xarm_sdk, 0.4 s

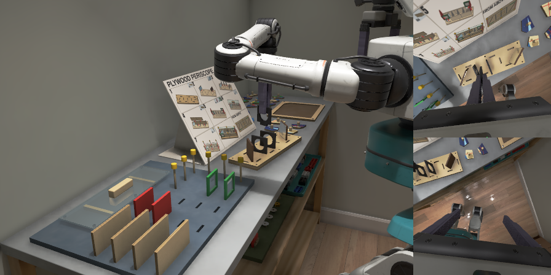R 336 -163 295, 0 0 -100, 0 -100 0, 128. L 473 184 160, -1 0 -100, 17 -99 0, 5. Base. Camera -464 907 483, 83 -45 -34, -48 -88 -2
right.set_servo_cartesian([335.7, -162.8, 294.9, -180.0, 0.0, 0.0])
right.set_gripper_position(850)
left.set_servo_cartesian([473.1, 183.8, 159.7, -179.8, 0.4, 9.6])
left.set_gripper_position(35)
base.move(0.0, 0.0, 0.0)

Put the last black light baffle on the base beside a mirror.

right.set_servo_cartesian([335.9, -162.7, 295.3, -179.9, 0.0, 0.0])
left.set_servo_cartesian([506.0, 108.8, 152.5, -180.1, 0.1, 22.2])
left.set_gripper_position(2)
base.move(0.1, 0.1, 0.0)
